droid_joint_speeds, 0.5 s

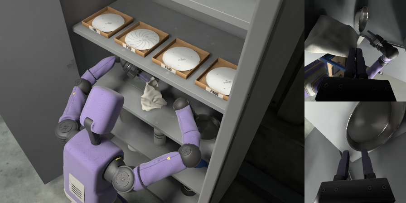R joints 138 43 -112 95 -90 91 -26, 470 -210 89, 28 -29 -91, 91 -22 35, 24. L joints 109 39 -73 56 136 -78 -157, 523 107 155, 14 -87 -46, -2 -47 88, 2. Torso joints 130. Camera -225 -531 1110, 51 42 -75, 63 -78 0

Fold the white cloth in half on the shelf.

[0.01, 0.00, 0.00, 0.00, 0.00, 0.01, 0.00, 0.65, -0.32, 0.28, 0.63, 0.43, 0.08, 0.26, 0.39, 1.00, -0.003]
